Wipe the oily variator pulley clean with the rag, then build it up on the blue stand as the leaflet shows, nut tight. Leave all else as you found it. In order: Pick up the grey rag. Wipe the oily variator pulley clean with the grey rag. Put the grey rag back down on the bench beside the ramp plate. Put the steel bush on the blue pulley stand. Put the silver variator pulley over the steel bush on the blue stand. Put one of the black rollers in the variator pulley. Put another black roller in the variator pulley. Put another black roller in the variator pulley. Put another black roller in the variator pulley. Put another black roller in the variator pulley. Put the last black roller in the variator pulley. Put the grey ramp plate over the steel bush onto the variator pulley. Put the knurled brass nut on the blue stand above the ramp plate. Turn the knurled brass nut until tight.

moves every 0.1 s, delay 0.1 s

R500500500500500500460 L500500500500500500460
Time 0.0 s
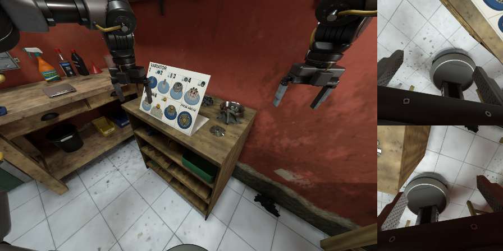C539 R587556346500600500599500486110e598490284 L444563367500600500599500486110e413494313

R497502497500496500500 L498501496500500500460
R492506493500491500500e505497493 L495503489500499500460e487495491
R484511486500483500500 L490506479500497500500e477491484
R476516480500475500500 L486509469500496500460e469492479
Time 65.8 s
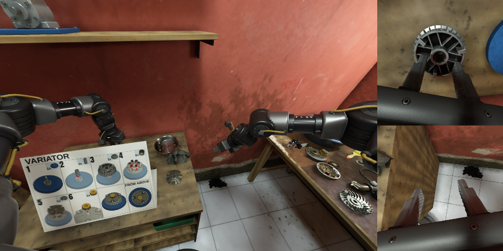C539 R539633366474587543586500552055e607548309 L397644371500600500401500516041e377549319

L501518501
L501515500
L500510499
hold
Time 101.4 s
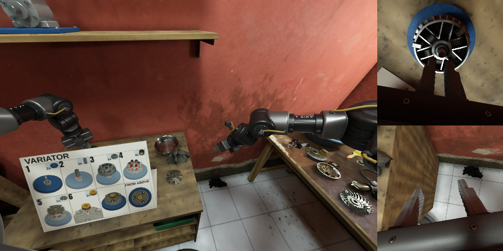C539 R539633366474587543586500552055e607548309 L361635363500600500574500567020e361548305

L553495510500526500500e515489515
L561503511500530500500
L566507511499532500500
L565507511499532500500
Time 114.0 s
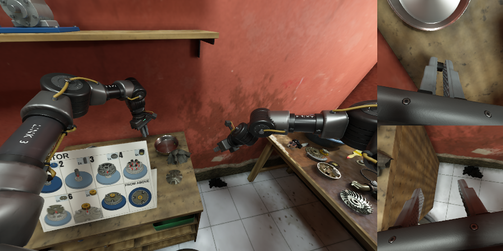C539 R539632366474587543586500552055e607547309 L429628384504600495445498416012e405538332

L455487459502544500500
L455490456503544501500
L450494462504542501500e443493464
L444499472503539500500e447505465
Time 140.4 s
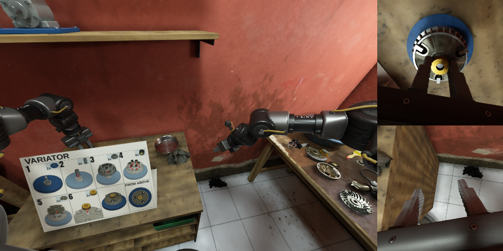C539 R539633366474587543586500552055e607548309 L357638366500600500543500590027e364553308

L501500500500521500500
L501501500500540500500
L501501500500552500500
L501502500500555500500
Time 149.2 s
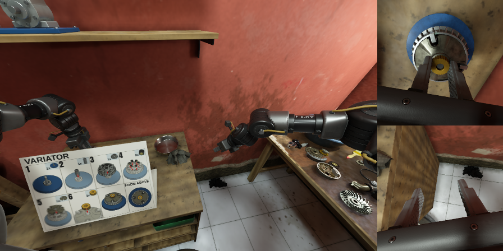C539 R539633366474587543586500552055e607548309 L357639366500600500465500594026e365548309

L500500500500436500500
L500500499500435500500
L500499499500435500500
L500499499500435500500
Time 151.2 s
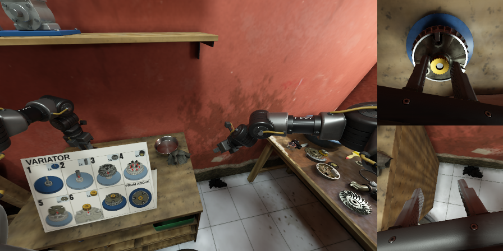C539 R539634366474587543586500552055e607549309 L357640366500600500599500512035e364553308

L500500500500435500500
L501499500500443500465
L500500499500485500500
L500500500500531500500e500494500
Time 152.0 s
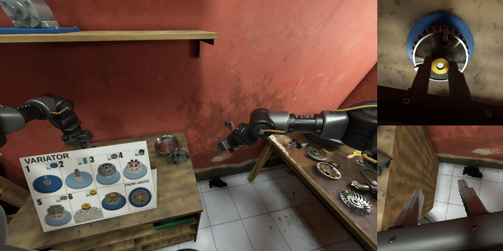C539 R539633366474587543586500552055e607548309 L357639365500600500600500494026e364550308

L501500500500565500500
L501500500500565500500
L501500500499565500500e501499501
L501500500499565500500
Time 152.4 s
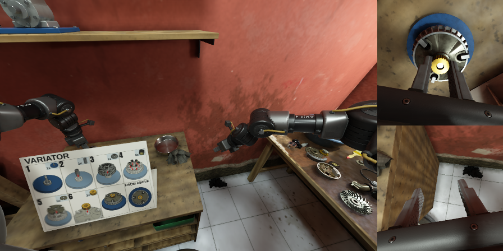C539 R539633366474587543586500552055e607548309 L357639366500600500558500419026e364547308

L501500500500566500500e501502501
L502500500500565500500
L502500500500565500500e499503500
L502500499500565500500
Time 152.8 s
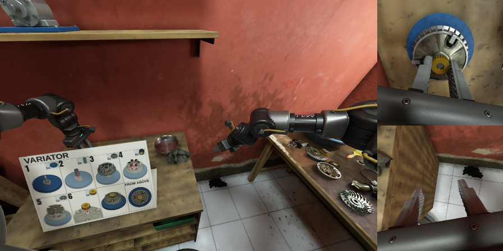C539 R539632366474587543586500552055e607548309 L357639366500600500472500404026e365548308

L502500499500565500500
L502500499500565500500e500503500
L502500499499565500500
L501500499499565500500e500501500
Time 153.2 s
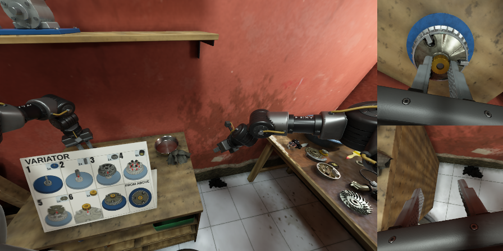C539 R539633366474587543586500552055e607548309 L357639366500600500407500462026e365548308

L501500499500565500500e499501499
L501500499500565500500
L501500499500565500500e500501500
L501500499500565500500
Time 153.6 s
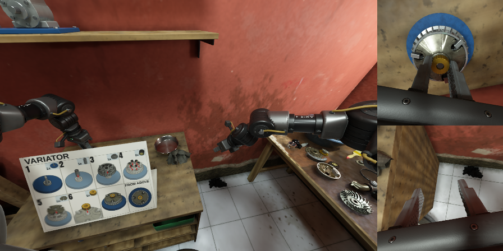C539 R539633366474587543586500552055e607548309 L357639366500600500413500549026e365548308

L501500499500565500500e500501500
L500500499500560501500
L500500499500540500500
L500500499500518500500
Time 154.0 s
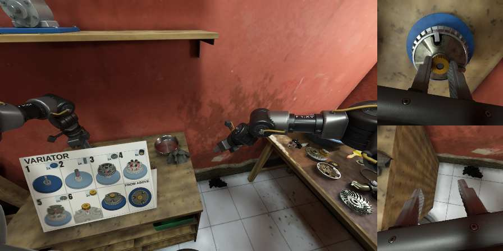C539 R539633366474587543586500552055e607548309 L358639366500600500472500596026e365547308

hold
hold
L500500499500474500514
L500500499500449500509
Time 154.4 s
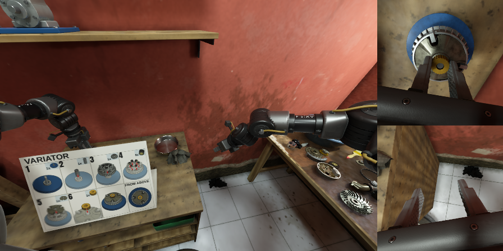C539 R539633366474587543586500552055e607548309 L357639366500600500465500594026e365547308

L500500499500436500500
L500500500500436500500
L500500500500435500500
L500500500500434500500
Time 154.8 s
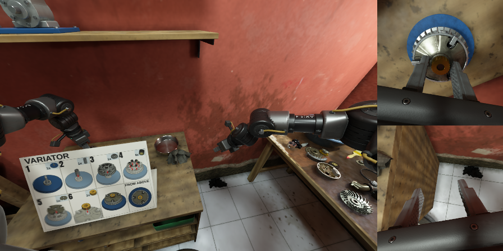C539 R539633366474587543586500552055e607548309 L358639366500600500405500533035e364551308

L500500500500434500500e499504499
L500499500500435500500
L501499500500435500500e500498500
L500499500500435500500
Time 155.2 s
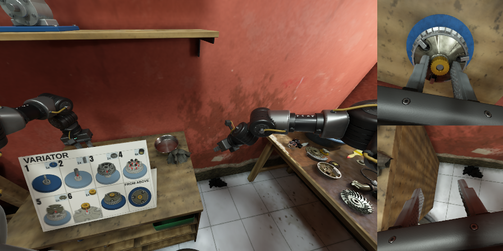C539 R539632366474587543586500552055e607547309 L357638366500600500416500446035e363552307

L500500500500434500500e502498501
L500500500500434500500
L501500500500435500500e500498500
L500501499500435500500
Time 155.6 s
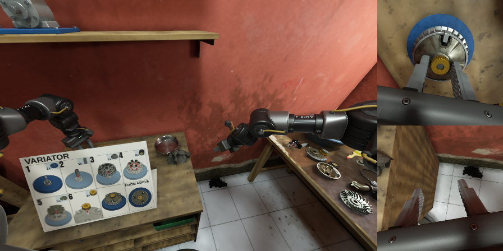C539 R539633366474587543586500552055e607548309 L357639366500600500490500401035e364553308

L500499500500435500500e502497501
L500499500500435500500
L501500500500435500500e501499501
L500501499500435500500
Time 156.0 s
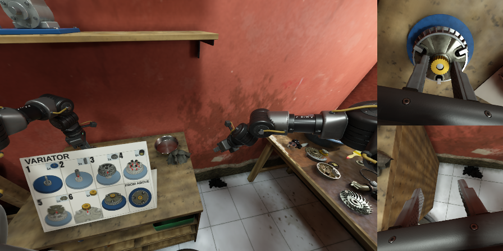C539 R539633366474587543586500552055e607548309 L357639366500600500572500430035e364553308

L500499501500436500500e499499501
L500500500500435499500e499497500
L500499500500435500500
L500500499500434500500e498500499
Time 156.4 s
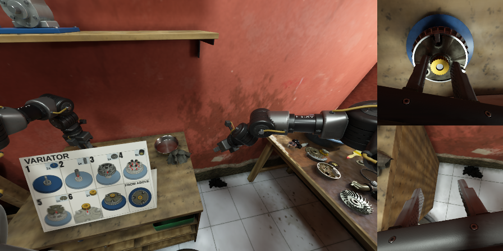C539 R539633366474587543586500552055e607548309 L357639366500600500599500512035e364552308

L500500500500435500500
L500500500500443500465e498500500
L501500500500485500500
L501499500500531500500
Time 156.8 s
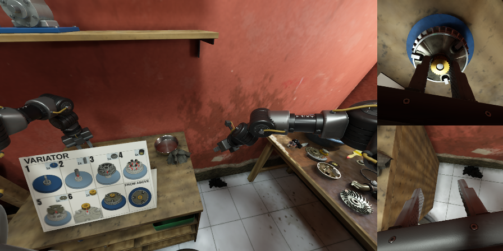C539 R539633366474587543586500552055e607548309 L357639366500600500571500571027e364552308

L501499500500559500500
L501499500500565500500
L501499500500566500500e502489501
L501499500500565500500
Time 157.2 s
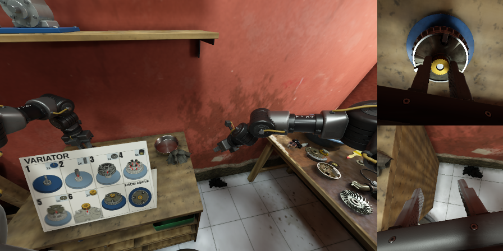C539 R539633366474587543586500552055e607548309 L357639366500600500600500494027e364550308

L501499500500565500500
L501499500500565500500
L501499500500565500500e500500500
L501499500500565500500
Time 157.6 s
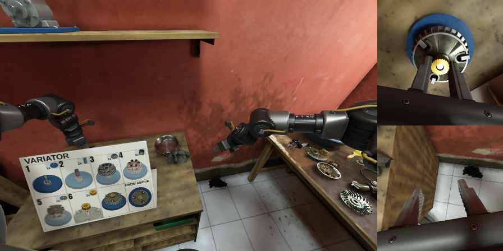C539 R539633366474587543586500552055e607548309 L357639366500600500548500412027e365547308

L501499500500565500500e500501500
L501499500500565500500e501502501
L501499500500565500500
L501499500500564500500e499502500
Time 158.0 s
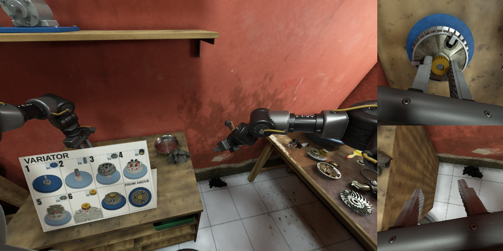C539 R539632366474587543586500552055e607547309 L357639366500600500472500404027e365547308

L501499500500565500500
L501499499500565500500e500500500
L501499499500565500500e499501499
L501499499500565500500
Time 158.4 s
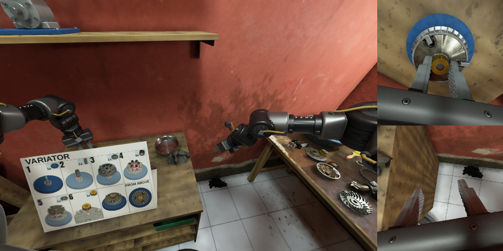C539 R539633366474587543586500552055e607548309 L357640366500600500408500462027e365548308

L501499499500565500500e500500500
L501499500500566500500
L501499500500566500500e501501501
L501499500500565500500
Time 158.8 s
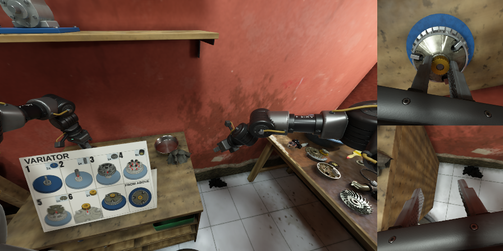C539 R539633366474587543586500552055e607548309 L357639366500600500413500549027e365548309

L501499500500565500500e499499499
L501499500500561500500
L501499500500540500500
hold
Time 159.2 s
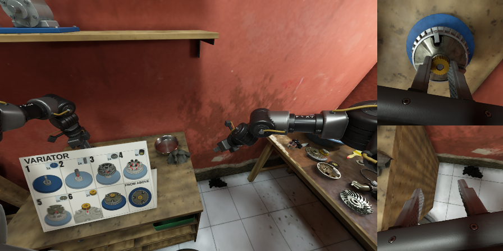C539 R539633366474587543586500552055e607548309 L357639366500600500472500596027e365547309

hold
hold
L501499500501475500514
L501499500501450500509
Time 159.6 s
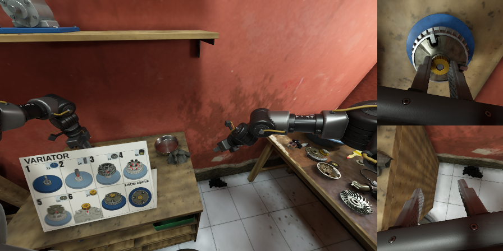C539 R539633366474587543586500552055e607548309 L358639366500600500465500594027e365547309

L501499500500437500500
L499500499500435500500
L499501499500435500500
L499501499500435500500
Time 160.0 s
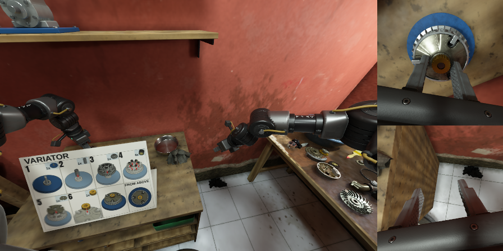C539 R539633366474587543586500552055e607548309 L357639366500600500405500532036e364551308

L500500500500435500500
L500499500500436500500e500501500
L501500500500435500500
L500499500500434500500e499498500
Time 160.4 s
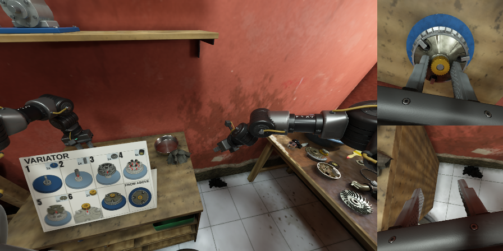C539 R539633366474587543586500552055e607548309 L357639366500600500416500446036e364553308

L500500499500435500500e501497500
L500499500500435500500
L501500500500435500500e499499500
L500500499500435500500
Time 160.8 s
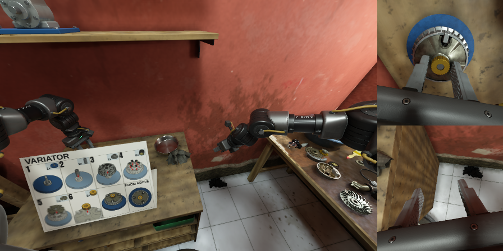C539 R539633366474587543586500552055e607548309 L357639366500600500491500400036e364553308

L500499500500436500500e499500500
L500500499500435500500
L500500500500435500500e500498501
L500500500500435500500
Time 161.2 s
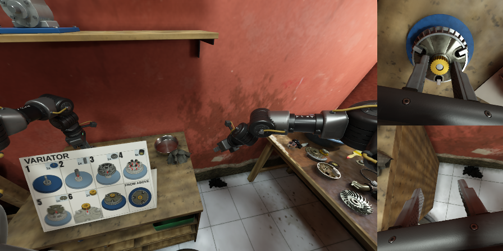C539 R539633366474587543586500552055e607548309 L357639366500600500572500430036e364553308

L500499500500435500500e501496501
L501500500500435500500
L500500500500435500500e501498501
L500500499500435499500
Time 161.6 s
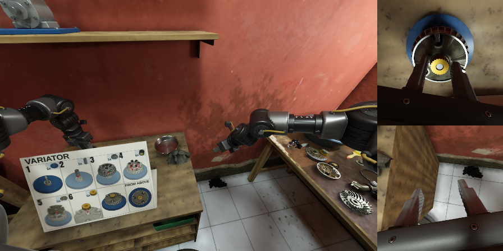C539 R539633366474587543586500552055e607548309 L358640366500600500599500512036e364553308

L500499500501435500500e499499498
L500500500500443500465
L500500500500485500500
L500500500500530500500e500495500
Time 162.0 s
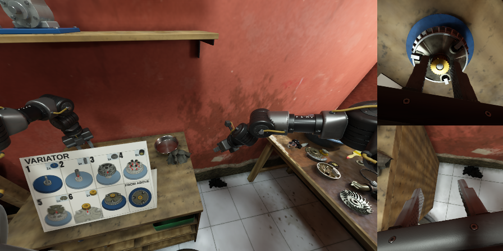C539 R539633366474587543586500552055e607548309 L357640366500600500571500570027e364553308

L501500500500558500500
L501500500500565500500
L501500500500566500500
L501500500500566500500e503490502
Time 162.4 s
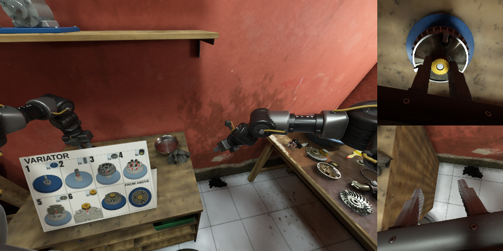C539 R539632366474587543586500552055e607548309 L357639366500600500600500494027e364550308

L501500500500565500500
L501500500500564500500e500498500
L501500500500565500500
L501500500500565500500e500501500
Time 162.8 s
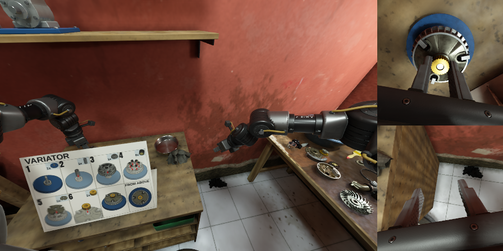C539 R539633366474587543586500552055e607548309 L357640366500600500558500419027e365548308

L501500500500566500500
L501500500500565500500e501502501
L501500500500565500500
L501500500500564500500e500501500
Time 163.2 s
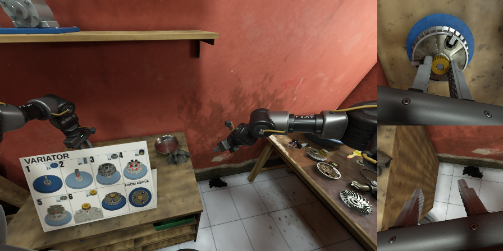C539 R539633366474587543586500552055e607548309 L357639366500600500472500404027e365548308

L501500499500565500500e500502500
L501500499500565500500
L501500499500565500500e500500500
L501500499500565500500
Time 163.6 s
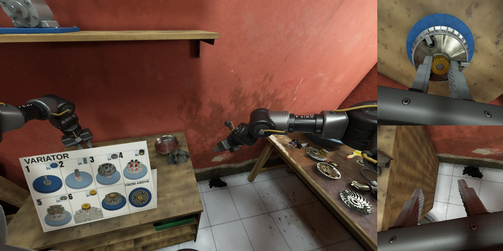C539 R539633366474587543586500552055e607548309 L357640366500600500408500462027e365548308

L501500499500565500500e501502501
L501500499500565500500e498505499
L501500499500565500500
L501500499500565500500e500500500
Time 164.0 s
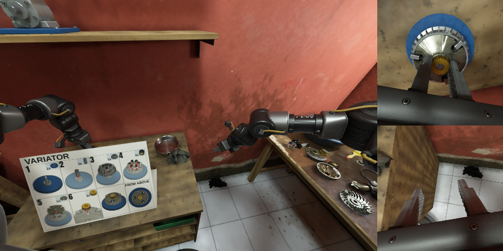C539 R539633366474587543586500552055e607548309 L358640366500600500413500549027e365549308

L501500499500565500500
L501500499500561500500
L501500499500541500500
hold
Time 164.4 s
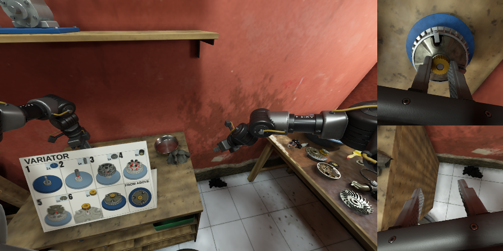C539 R539633366474587543586500552055e607548309 L357640366500600500472500596027e365547309

hold
L500500499500501500500
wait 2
L500500500500495500514
L500500500500486500509
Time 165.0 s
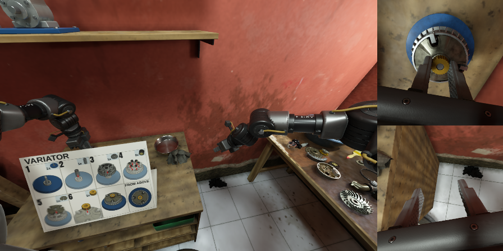C539 R539633366474587543586500552055e607548309 L357640366500600500475500597026e365547309

L500500500500469500500
L500500500500452500500
L500499500500441500500
L500500499500438500500
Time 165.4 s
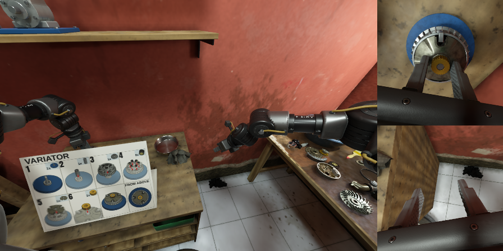C539 R539633366474587543586500552055e607548309 L357640366500600500432500574035e364550308

L500500500500438500500
L500500500500444500465
L500500500500464500500
L501500500500485500500
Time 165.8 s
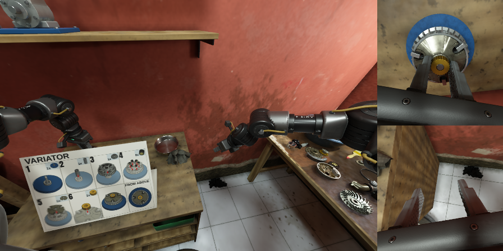C539 R539633366474587543586500552055e607548309 L357640366500600500400500503027e364553308

hold
L501500500500502500500
L501500500500511500500
L501500500500522500500
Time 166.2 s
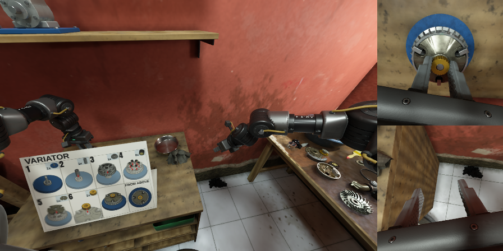C539 R539633366474587543586500552055e607548309 L357640366500600500400500498027e364553308

L501500500500531500500
L501500500500536500500
L501500500500535500500
L501500500500530500500
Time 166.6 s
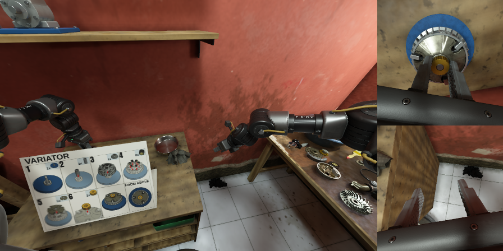C539 R539633366474587543586500552055e607548309 L357640366500600500408500539027e364551308

L501499500500519500500
hold
hold
hold
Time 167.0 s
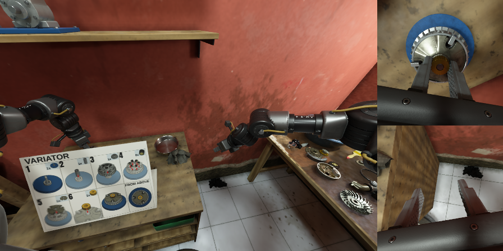C539 R539633366474587543586500552055e607548309 L357640366500600500418500557027e364551308

L501499499500501500524
hold
hold
L500500500
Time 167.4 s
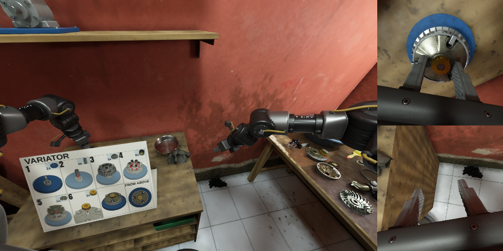C539 R539633366474587543586500552055e607548309 L358640366500600500419500558051e364551308

hold
hold
L499494500
L500484499
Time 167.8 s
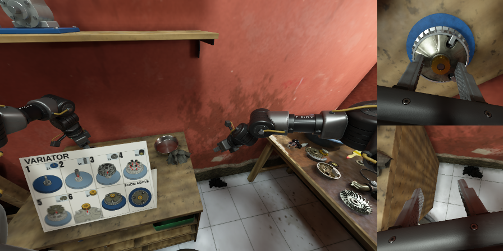C539 R539633366474587543586500552055e607548309 L358639366500600500419500558051e364551308

L500473500
L501464501
L503458504
L506456507e510472505
